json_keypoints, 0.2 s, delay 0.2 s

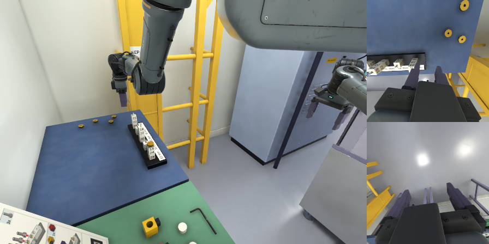R 300 -341 198, 0 0 -100, -87 -50 0, 94. L 463 555 152, 0 0 -100, 95 31 0, 40. Base. Camera -376 197 538, 87 4 -50, 7 -100 3
{"right": {"points": [300.0, -341.2, 317.5, 349.6, -312.5, 197.7, 250.9, -369.5, 197.4]}, "left": {"points": [463.0, 555.5, 271.7, 491.6, 564.3, 151.7, 434.4, 545.8, 151.8]}, "base": [0.0, 0.0, 0.000]}

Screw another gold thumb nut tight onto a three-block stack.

{"right": {"points": [300.2, -340.7, 317.4, 349.7, -312.1, 197.4, 250.9, -369.1, 197.3]}, "left": {"points": [462.6, 556.0, 271.9, 491.4, 564.8, 152.0, 434.2, 546.3, 151.9]}, "base": [-45.1, 89.1, -0.130]}
